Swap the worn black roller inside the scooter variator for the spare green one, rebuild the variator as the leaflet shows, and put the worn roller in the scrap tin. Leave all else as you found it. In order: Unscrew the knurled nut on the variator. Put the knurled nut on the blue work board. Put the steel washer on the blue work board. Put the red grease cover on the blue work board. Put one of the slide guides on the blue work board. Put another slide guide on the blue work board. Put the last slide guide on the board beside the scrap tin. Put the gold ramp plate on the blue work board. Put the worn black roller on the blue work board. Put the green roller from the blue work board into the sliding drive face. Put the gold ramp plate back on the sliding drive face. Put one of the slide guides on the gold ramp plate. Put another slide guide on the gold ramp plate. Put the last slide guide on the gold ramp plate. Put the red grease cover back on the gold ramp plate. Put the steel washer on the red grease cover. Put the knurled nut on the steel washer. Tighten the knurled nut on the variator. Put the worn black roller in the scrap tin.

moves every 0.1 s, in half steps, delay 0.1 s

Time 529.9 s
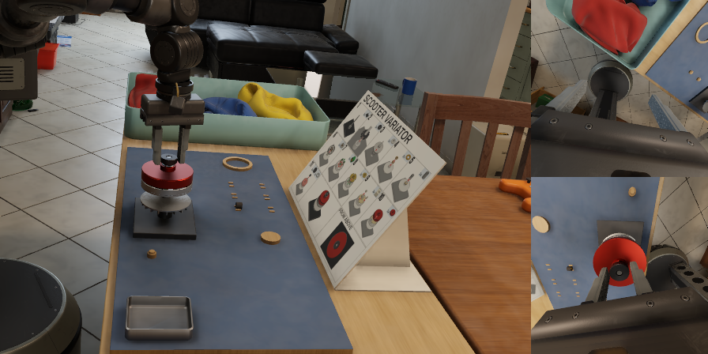C524 R469623532500600500409500459031e425537492 L421580659500600500552500415110e364495694

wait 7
R500496500
hold
hold
R500496500500504500500e496486506
R500496500500508500500
R500496500500510500500e496480510
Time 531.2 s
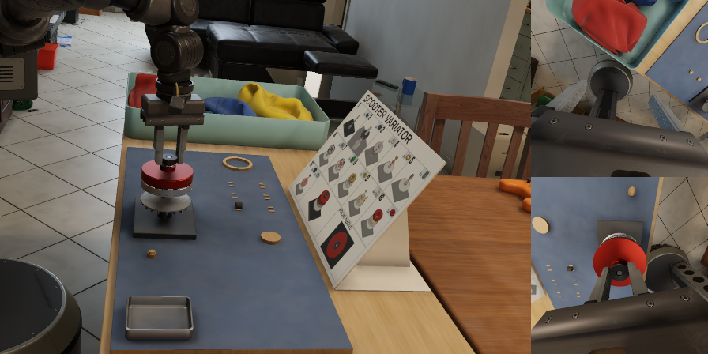C524 R469623532500600500408500460030e425535493 L421580659500600500552500415110e364495694

R500496500500510500500
R500496500500510500500
R500496502500510500500e498492504
R500496502500510500500
R500496502500508500500
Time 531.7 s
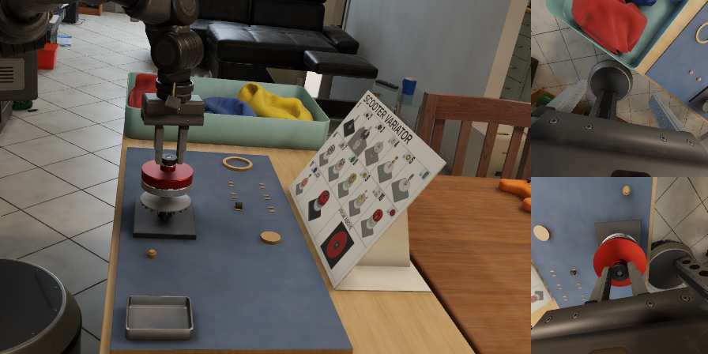C524 R469622531500600500405500469030e425533494 L421580659500600500552500415110e364495694

R500496502500508500500
R500496502500510500500
R500496502500510500500
R500496502500508498500
R500496502500510498500
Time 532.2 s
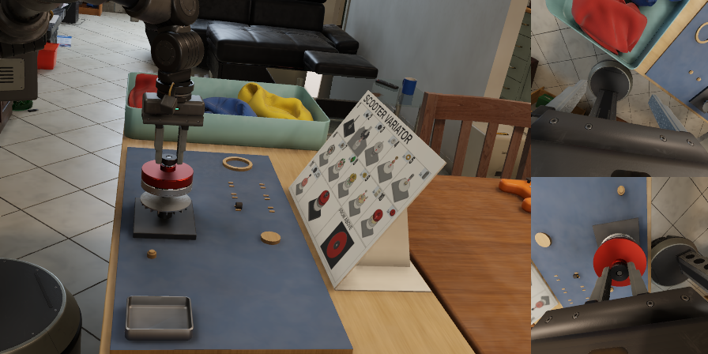C524 R469622531500600500403500477029e425532494 L421580659500600500552500415110e364495694

R500496502500510500500
R500496502500510500500
hold
R500500502500500500500
hold
hold
